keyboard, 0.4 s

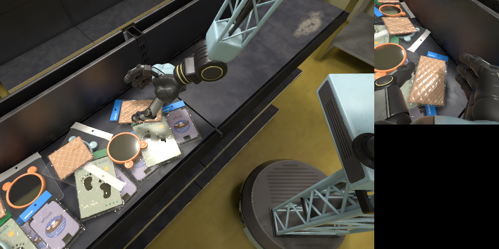R -174 590 440, -81 58 0, -10 -14 98, 103, tips 0 -65 176, 30 62 178, 0 62 178, -30 62 178. Camera 670, -2 87 50, 100 2 0

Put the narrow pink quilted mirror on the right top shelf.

> a25 f15 s5 i1
